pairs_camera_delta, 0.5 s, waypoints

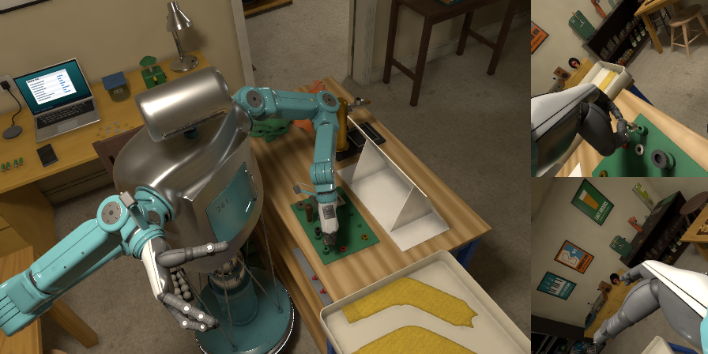R -79 167 653, 98 4 -19, -12 90 -41, 96, tips 15 -12 123, 21 106 124, 4 106 125. L 199 198 1336, 11 68 73, -16 -71 68, 0, tips 17 -35 106, 19 -53 108, 7 -44 66. Base. Camera 1223, -11 -67 -73

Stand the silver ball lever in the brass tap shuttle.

R: position x=+0 y=+0 z=+0 | L: position x=-3 y=-10 z=-11 rotation rx=+0.1 ry=-0.1 rz=+0.1 thumb thumb_x=+0 thumb_y=-2 thumb_z=-1 index index_x=+0 index_y=+3 index_z=-1 middle middle_x=+0 middle_y=+0 middle_z=+1 | base forward=+0 left=+0 turn_left=+0.0
